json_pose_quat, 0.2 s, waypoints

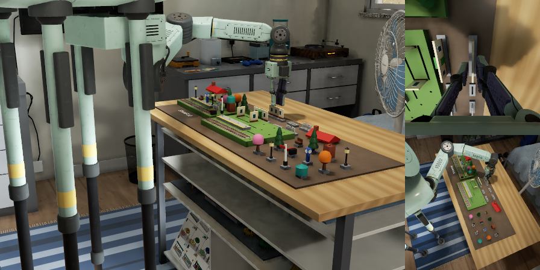R 780 -83 77, 0 0 -100, 95 -32 0, 16. Base. Camera -673 -1133 478, 68 67 -29, 70 -71 0
{"arm": {"position": [0.780, -0.083, 0.077], "rotation": [0.000, 0.813, 0.583, 0.002], "gripper": 0.016}, "base": [0.000, 0.000, 0.000]}

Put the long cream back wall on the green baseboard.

{"arm": {"position": [0.780, -0.083, 0.070], "rotation": [0.001, 0.813, 0.582, 0.002]}}
